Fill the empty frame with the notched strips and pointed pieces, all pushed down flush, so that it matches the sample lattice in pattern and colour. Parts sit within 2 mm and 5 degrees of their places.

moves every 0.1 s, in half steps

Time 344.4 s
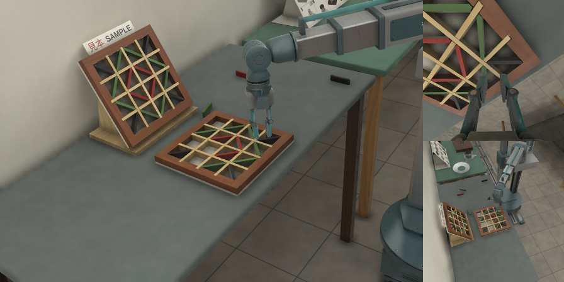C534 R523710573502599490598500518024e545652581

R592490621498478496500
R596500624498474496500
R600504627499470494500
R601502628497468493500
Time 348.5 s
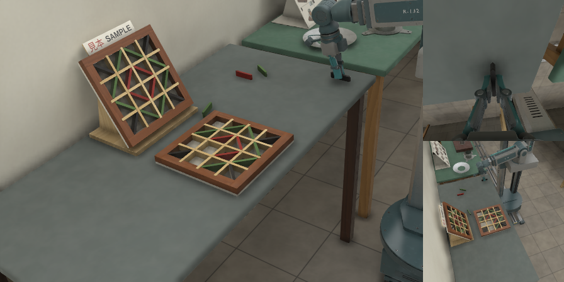C534 R594718667522597495561490578007e602659656

R446418465500510500500
R405436444497516501500
R375462428496522499500
R357486419493528500500
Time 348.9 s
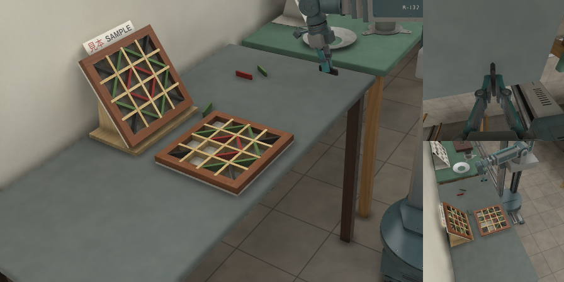C534 R579708658522597492568490572007e592650652

R350496414493530500500
R350496411493534503500
R348492410493536503500
R345494408493538503500
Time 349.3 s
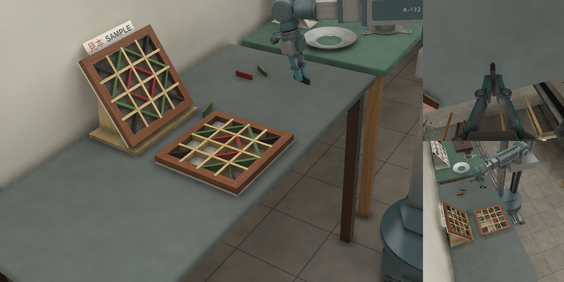C534 R555707644520597486580493559007e570650645

R344496405492538504500
R343502407492538504500
R343504407492538504500
R343510411492538504500
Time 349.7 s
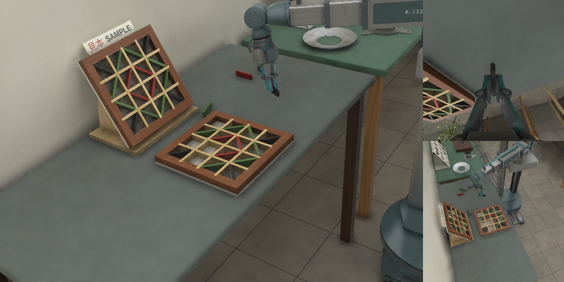C534 R530707629514597479591496541007e549650637

R341514413492536504500
R346512414493534503500
R350510414495532504500
R363512420495528504500
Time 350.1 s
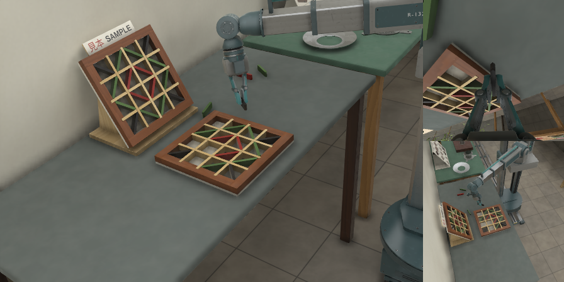C534 R506709616509596474597498524007e528652628

R378516431497522505500
R404524449498516503500
R430528464498512503500
R460522480
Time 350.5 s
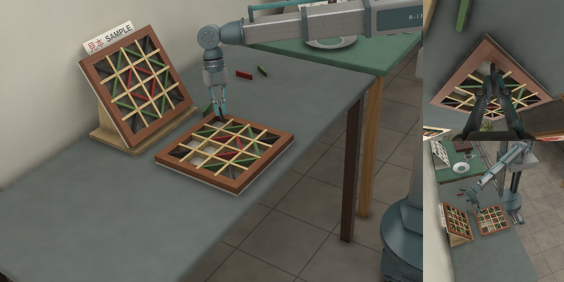C534 R490713607505596472599500515007e513655621

hold
R495504497
hold
hold
R497508498
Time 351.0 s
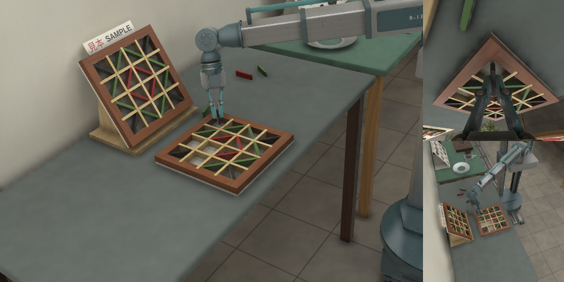C534 R489714607504596471599500514007e512657620

R495512497
R496514499
R497510505
R499506504507500500500
